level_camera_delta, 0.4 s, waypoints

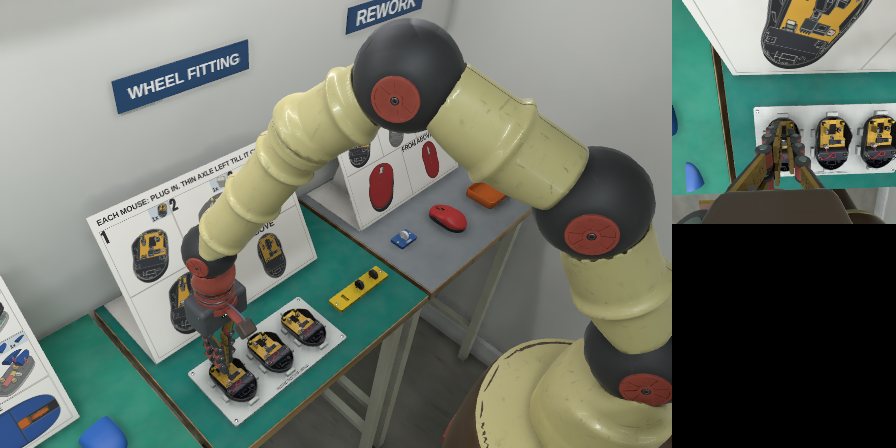R -136 861 592, 1 100 2, 68 -2 73, 6. Base. Camera 910, 5 66 75, 100 -8 0

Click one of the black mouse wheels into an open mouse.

R501497501500501500494 B500501500
